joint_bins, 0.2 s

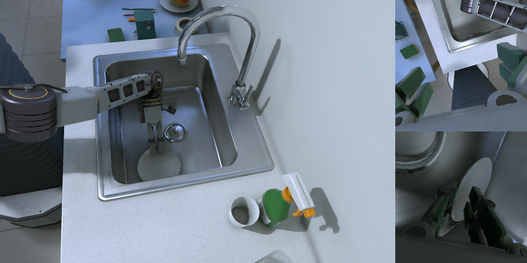R joints 79 14 -117 58 64 -99 53, 647 -276 774, -3 -78 -63, -2 -63 78, 23. L joints 106 29 -74 106 -78 101 -100, 474 10 1203, 15 -9 -98, -1 -100 9, 112. Torso joints 329. Camera 637 -701 1629, 17 47 -87, 97 -21 7

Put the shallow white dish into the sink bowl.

128 129 128 129 128 128 128 52 128 128 128 128 128 128 128 255 128
